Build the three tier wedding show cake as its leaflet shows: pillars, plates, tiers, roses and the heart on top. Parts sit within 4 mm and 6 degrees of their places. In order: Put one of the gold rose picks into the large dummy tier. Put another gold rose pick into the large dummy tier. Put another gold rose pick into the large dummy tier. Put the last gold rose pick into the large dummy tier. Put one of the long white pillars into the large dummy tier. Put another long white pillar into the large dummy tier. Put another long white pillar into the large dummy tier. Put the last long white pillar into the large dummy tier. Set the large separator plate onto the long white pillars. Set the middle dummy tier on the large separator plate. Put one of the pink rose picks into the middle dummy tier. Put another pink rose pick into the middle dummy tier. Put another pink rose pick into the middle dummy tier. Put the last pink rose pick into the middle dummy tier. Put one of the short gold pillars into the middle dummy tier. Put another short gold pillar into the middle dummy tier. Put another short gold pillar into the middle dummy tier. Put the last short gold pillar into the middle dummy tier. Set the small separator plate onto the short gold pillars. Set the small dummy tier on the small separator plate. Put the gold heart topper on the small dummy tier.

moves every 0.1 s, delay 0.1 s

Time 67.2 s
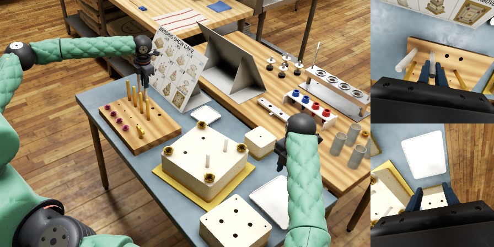C541 R587734449500600501558501419050e556693326 L455755605500600500559500419014e333694569

L500466497
L502455493e509483497
L507455482e514482497
L514465468e518486497
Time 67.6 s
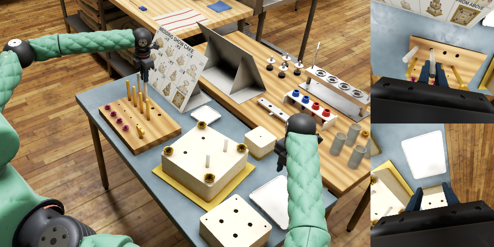C541 R587734449500600501558501419050e556693326 L456741604500600500559500419014e333687568

L519479456e520491497
L521485452e522493497
L521487450e524495497
L521489450e525495496
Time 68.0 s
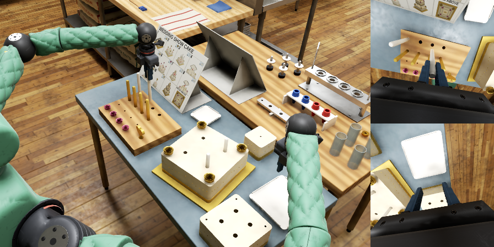C541 R587734449500600501558501419050e556693326 L463733588500600500559500419014e338683567

L522488449
L522488449
L521488450
L521489450e530495494
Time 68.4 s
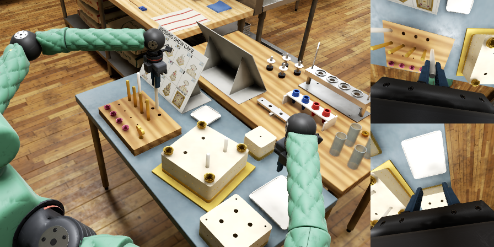C541 R587734449500600501558501419050e556694326 L473729568500600500559500419014e345680565

L522488449e533492492
L522487449e533492491
L521488450e535494490
L521488450e536494489
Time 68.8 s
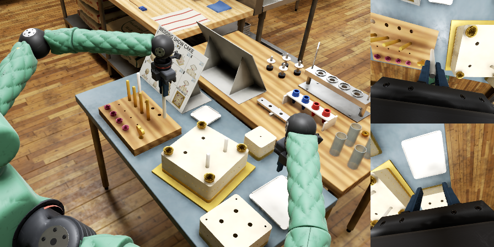C541 R587734449500600501558501419050e556693326 L482725547500600500559500419014e356676563

L521488451e536495488
L521489451e538494486
L522489450e540494484
L522488448e539493483
